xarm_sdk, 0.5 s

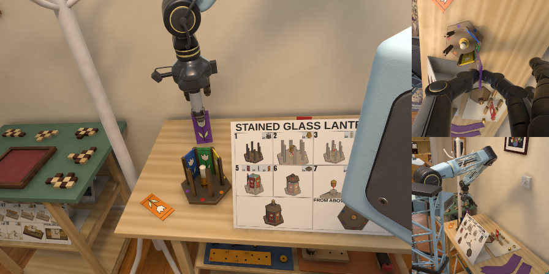R 728 -39 266, 8 -7 -99, 83 -55 10, 0, tips 0 -12 175, 30 95 176, 0 9 178, -30 102 174. Camera 143 308 680, 69 -42 -60, -59 -79 -13
arm.set_servo_cartesian([727.8, -38.9, 266.1, 174.3, 0.8, 56.6])
arm.set_gripper_position(0)
arm.move_thumb(0.0, -12.4, 175.2)
arm.move_index(30.3, 95.1, 176.2)
arm.move_middle(0.0, 8.7, 177.5)
arm.move_ring(-30.3, 102.5, 173.7)

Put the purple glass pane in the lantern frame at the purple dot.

arm.set_servo_cartesian([742.8, -22.3, 266.7, 174.4, 0.3, 8.6])
arm.move_thumb(0.0, -1.6, 170.5)
arm.move_index(30.3, 95.3, 176.1)
arm.move_middle(0.0, -7.6, 169.2)
arm.move_ring(-30.3, 107.4, 170.4)
